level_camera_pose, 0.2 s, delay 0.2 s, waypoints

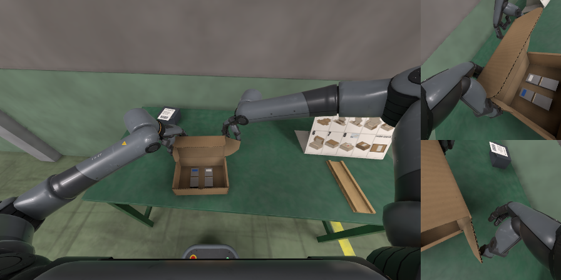R 105 506 450, 16 94 -30, -53 34 78, 64, tips 16 6 124, 27 87 124, 6 87 124, -13 40 66. L -141 480 382, 1 100 -7, -51 -5 -86, 64, tips 17 -6 123, 27 -86 125, 6 -87 124, -16 -87 121. Base. Head 0 49. Camera 665, 0 75 66, 100 0 0
R526626362516594470447534578064t500500500i500500500m500500500r500500500 L465620346501600493449495414064t500500500i500500500m500500500r500500500 B500500500 E500500

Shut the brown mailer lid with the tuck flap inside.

R526626361516594470448534578064i500499500 L465620345501600493449495414063t501498501 E499500
